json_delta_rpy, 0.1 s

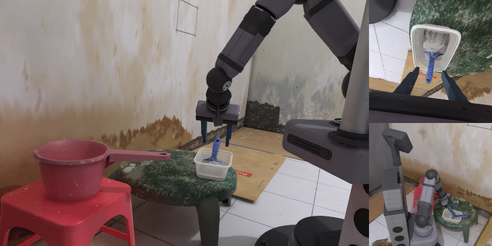R 381 241 308, 53 -29 -80, 49 87 1, 67. Camera -481 641 563, 93 -30 -21, -29 -95 9

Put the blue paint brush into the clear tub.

{"arm": {"position": {"x": -3.1, "y": 2.4, "z": 17.0}, "rotation": {"roll": 0.2, "pitch": 0.2, "yaw": 0.1}, "grip": 0.60}}
